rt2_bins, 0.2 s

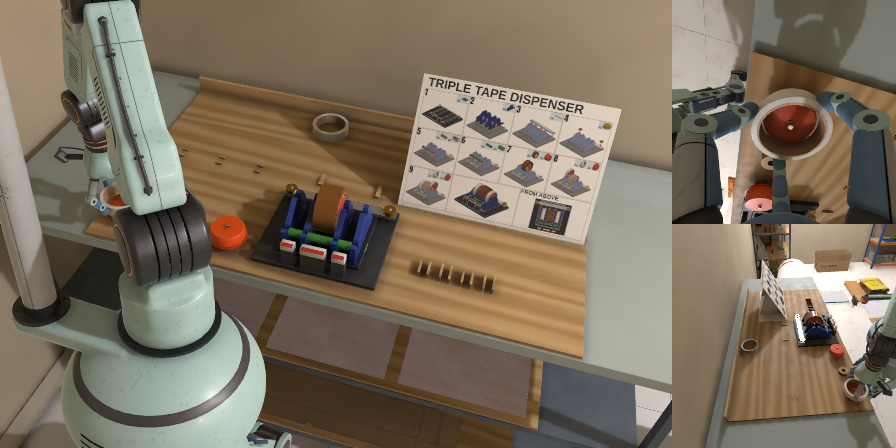R 262 308 75, 5 0 -100, 97 -22 5, 82, tips 0 -40 146, 48 19 147, -51 21 147. Base. Camera -612 -445 1035, 69 21 -69, 32 -95 3

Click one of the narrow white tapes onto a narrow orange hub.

0 128 128 126 128 128 128 134 128 128 128 128 128 128 128 128 128 128 128 128
